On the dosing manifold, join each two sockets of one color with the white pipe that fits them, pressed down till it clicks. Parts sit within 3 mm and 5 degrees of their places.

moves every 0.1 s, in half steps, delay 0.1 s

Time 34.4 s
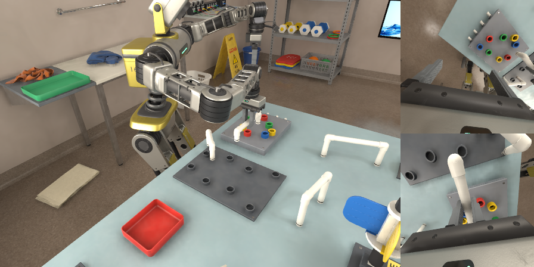C534 R545649478500600500425500566019e512592417 L560609551500600500478500402110e537573616

R543498586501496498500
R541498585500496500500
R539502580
R534518568
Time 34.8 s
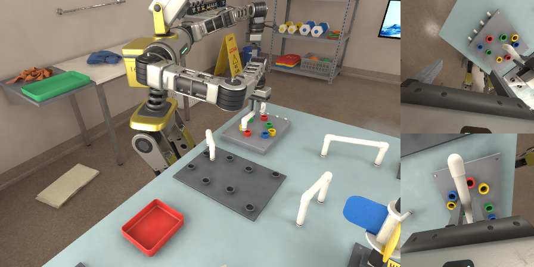C534 R554649497499600499423500564019e522593436 L560609551500600500478500402110e537573616

R527534552
R515540528
R503536506
R499520497501498498500
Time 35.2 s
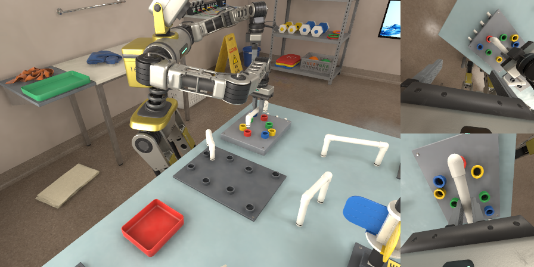C534 R558656507499600499423500564019e524596444 L560609551500600500478500402110e537573616

hold
R500500500500500500500
hold
R498502499
R498506499499500502500
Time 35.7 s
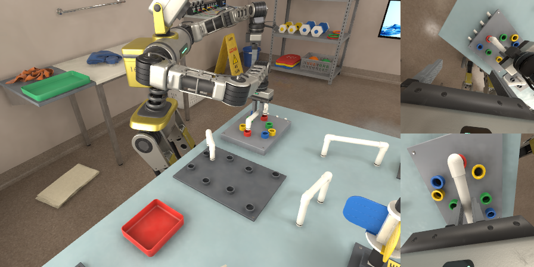C534 R559657507500600500422500563019e524597443 L560609551500600500478500402110e537573616

R498508499
R498510499
R498510499
R498508499
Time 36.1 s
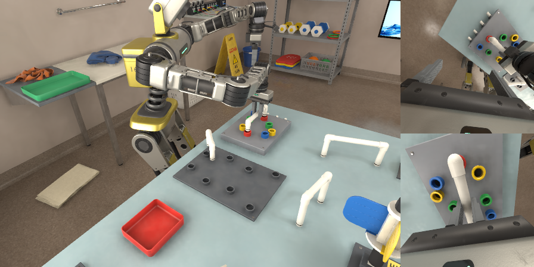C534 R558659506499600499422500563019e524598444 L560609551500600500478500402110e537573616

R501508498
R501508498
R500508500
R499510497499502502500
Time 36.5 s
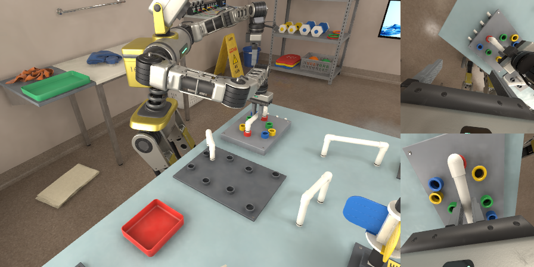C534 R558661506500600500422500563019e524599444 L560609551500600500478500402110e537573616

R501512498
R501510498
R500508500
R500508500500500500500
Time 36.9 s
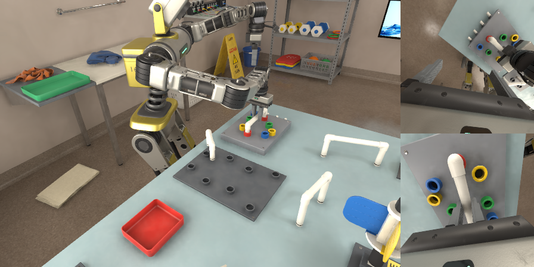C534 R558663506499600500423499563019e524600444 L560609551500600500478500402110e537573616

R498508499
R500508500
R500508500
hold
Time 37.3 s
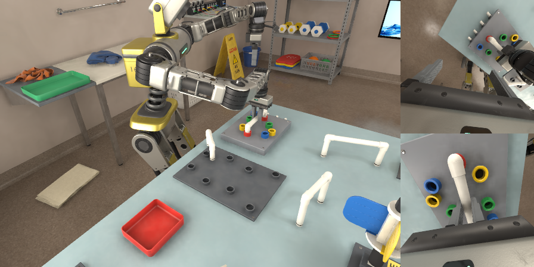C534 R558665507499600500423499563019e523601444 L560609551500600500478500402110e537573616

hold
R499508497
R499510497
R499512497
R499514497
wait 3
R499512497
hold
hold
R499508497
R499506497
R499502497
R499498497
hold
hold
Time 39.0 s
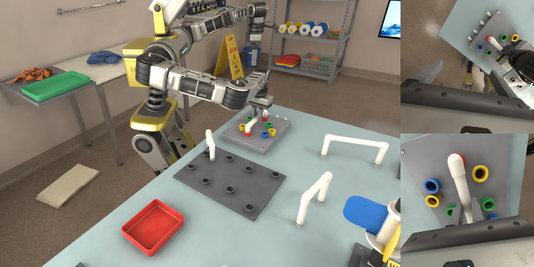C534 R558665507499600500423499563019e523601444 L560609551500600500478500402110e537573616

hold
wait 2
R499498497499500502525
R499500497
R500500500500500500500
